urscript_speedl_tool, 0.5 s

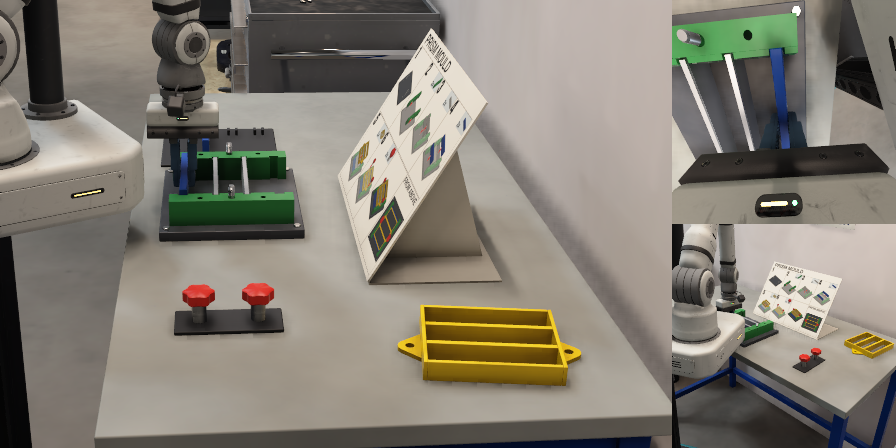R -228 642 1680, -1 100 -2, -99 -1 -10, 12. Base. Camera 693, 1 39 92, 100 -2 0

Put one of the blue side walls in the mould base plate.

speedl(in_tool([-0.001, 0.000, 0.020, 0.00, 0.00, 0.00]), a=5)
rq_move(255)
set_base([0.000, 0.000, 0.000])
